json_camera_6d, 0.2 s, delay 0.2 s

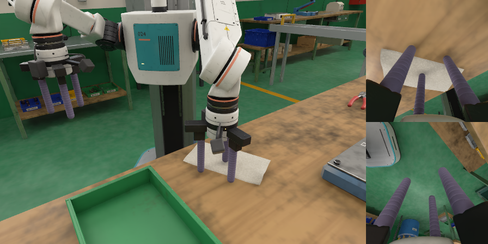R -304 -35 636, 3 89 46, 54 37 -76, 70. L 86 108 575, 3 89 46, -100 3 1, 69. Camera 1198, -3 -89 -46
{"right": {"position": [-0.304, -0.035, 0.636], "rotation": [0.841, -0.270, 0.468, 0.540, 0.370, -0.756], "gripper": 0.070}, "left": {"position": [0.086, 0.108, 0.575], "rotation": [0.008, 0.464, -0.886, -1.000, 0.027, 0.005], "gripper": 0.069}}

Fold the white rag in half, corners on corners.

{"right": {"position": [-0.304, -0.035, 0.636], "rotation": [0.841, -0.270, 0.468, 0.540, 0.370, -0.756], "gripper": 0.070}, "left": {"position": [0.087, 0.109, 0.579], "rotation": [0.008, 0.464, -0.886, -1.000, 0.027, 0.005], "gripper": 0.057}}
